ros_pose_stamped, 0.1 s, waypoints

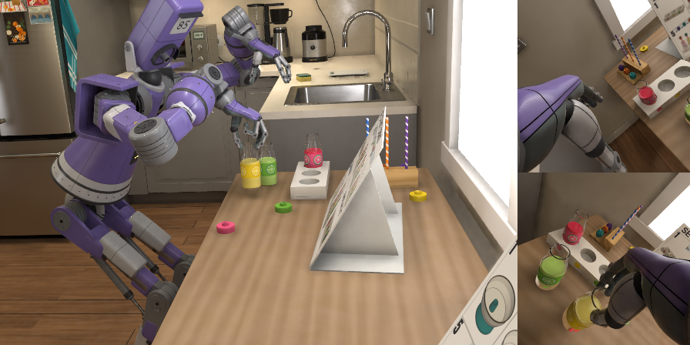R 449 -90 154, 0 0 -100, 94 35 0, 31, tips 15 22 124, 24 68 125, 6 67 125, -10 42 56. L 434 210 296, 0 0 -100, -100 0 0, 96, tips 15 12 123, 21 -106 124, 4 -106 125, -13 -107 122. Base. Camera 953 -1632 548, -29 92 -28, 96 28 -6
right_pose: {position: {x: 0.4488, y: -0.0899, z: 0.1543}, orientation: {x: -0.572, y: -0.820, z: 0.000, w: 0.000}}
right_gripper: {position: 0.0308}
right_thumb: {thumb_x: 0.0152, thumb_y: 0.0219, thumb_z: 0.1244}
right_index: {index_x: 0.0242, index_y: 0.0678, index_z: 0.1255}
right_middle: {middle_x: 0.0056, middle_y: 0.0675, middle_z: 0.1251}
right_ring: {ring_x: -0.0100, ring_y: 0.0423, ring_z: 0.0564}
left_pose: {position: {x: 0.4338, y: 0.2097, z: 0.2958}, orientation: {x: -0.707, y: 0.707, z: 0.000, w: 0.001}}
left_gripper: {position: 0.0960}
left_thumb: {thumb_x: 0.0150, thumb_y: 0.0120, thumb_z: 0.1231}
left_index: {index_x: 0.0211, index_y: -0.1057, index_z: 0.1242}
left_middle: {middle_x: 0.0040, middle_y: -0.1062, middle_z: 0.1253}
left_ring: {ring_x: -0.0125, ring_y: -0.1069, ring_z: 0.1215}
base: {forward: 0.0000, left: 0.0000, turn_left: 0.000}

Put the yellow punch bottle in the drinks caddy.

right_pose: {position: {x: 0.4508, y: -0.0895, z: 0.1703}, orientation: {x: -0.575, y: -0.818, z: 0.000, w: 0.000}}
right_gripper: {position: 0.0170}
right_thumb: {thumb_x: 0.0182, thumb_y: 0.0479, thumb_z: 0.1164}
right_index: {index_x: 0.0218, index_y: 0.0543, index_z: 0.1219}
right_middle: {middle_x: 0.0061, middle_y: 0.0558, middle_z: 0.1202}
right_ring: {ring_x: -0.0100, ring_y: 0.0426, ring_z: 0.0560}
left_pose: {position: {x: 0.4337, y: 0.2097, z: 0.2958}, orientation: {x: -0.707, y: 0.707, z: 0.000, w: 0.001}}
